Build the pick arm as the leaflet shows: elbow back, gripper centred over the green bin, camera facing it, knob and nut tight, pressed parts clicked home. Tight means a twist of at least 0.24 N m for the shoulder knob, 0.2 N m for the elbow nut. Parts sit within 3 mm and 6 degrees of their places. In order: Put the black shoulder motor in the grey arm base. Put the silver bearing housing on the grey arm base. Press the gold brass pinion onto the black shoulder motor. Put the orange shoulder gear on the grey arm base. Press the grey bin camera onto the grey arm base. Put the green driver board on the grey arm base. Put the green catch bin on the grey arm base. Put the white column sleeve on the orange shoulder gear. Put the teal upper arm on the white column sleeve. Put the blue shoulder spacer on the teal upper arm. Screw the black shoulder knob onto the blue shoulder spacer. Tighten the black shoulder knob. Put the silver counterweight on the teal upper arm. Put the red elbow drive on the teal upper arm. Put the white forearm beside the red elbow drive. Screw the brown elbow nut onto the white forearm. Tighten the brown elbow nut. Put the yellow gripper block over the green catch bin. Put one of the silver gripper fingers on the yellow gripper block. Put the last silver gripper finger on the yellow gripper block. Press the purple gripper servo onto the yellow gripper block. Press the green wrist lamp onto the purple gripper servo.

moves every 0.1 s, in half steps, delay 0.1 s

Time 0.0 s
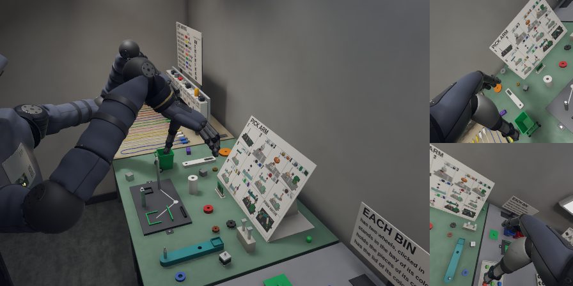C528 R487600428500600500600500510096t515488623i521606624m504606625r487607622l472604602e433593363 L451615549500600500400500490096t515512623i521394624m504394625r487393622l472396602e386629572

hold
B505500500
B518500500
B533500500
B543500500
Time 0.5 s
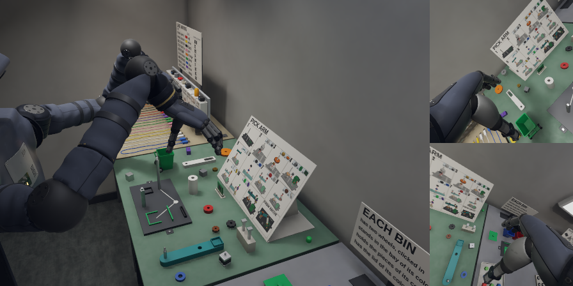C528 R493599429501600500600499510096t515488623i521606624m504606625r487607622l472604602e440593363 L457614549501600500401501490096t515512623i521394624m504394625r487393622l472396602e394629573

B542500500
B532500500
B517500501
B504500508
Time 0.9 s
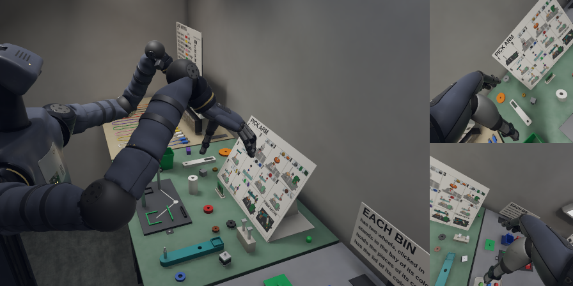C528 R511601431499600500599501510096t515488623i521606624m504606625r487607622l472604602e454593365 L475615551499600500401499490096t515512623i521394624m504394625r487393622l472396602e407629574

B499500522
L484494502 B499500532
B500500531
R514510507 B500500517
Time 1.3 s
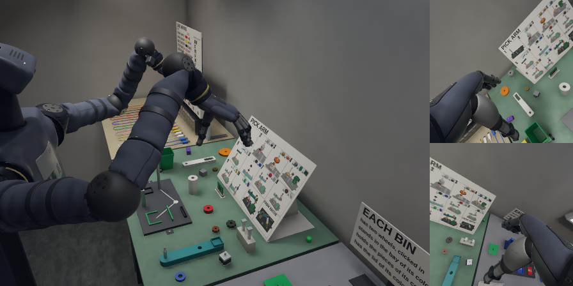C528 R508599442500600500598500518096t515488623i521606624m504606625r487607622l472604602e460593373 L462614560500600500402500482096t515512623i521394624m504394625r487393622l472396602e397629578

R508506498 L510504498
hold
hold
hold
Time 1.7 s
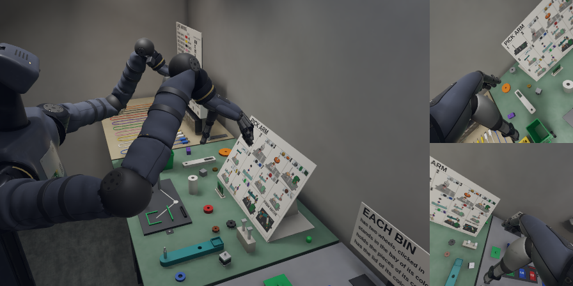C528 R508600443500600500598500518096t515488623i521606624m504606625r487607622l472604602e461593373 L462614560500600500402500482096t515512623i521394624m504394625r487393622l472396602e396629578

hold
L502502501
hold
hold
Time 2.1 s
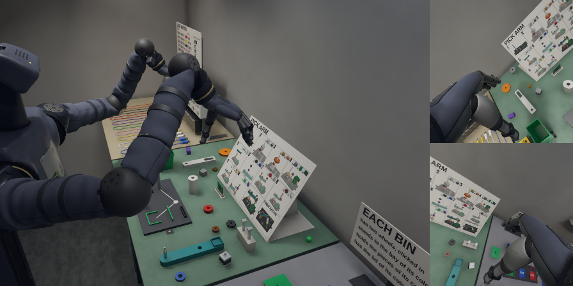C528 R509600443500600500598500518096t515488623i521606624m504606625r487607622l472604602e461593373 L463615560500600500402500482096t515512623i521394624m504394625r487393622l472396602e396629578

hold
hold
Ri499500500m500495500r500499500
Ri497500500m500471496r500482501l500495503
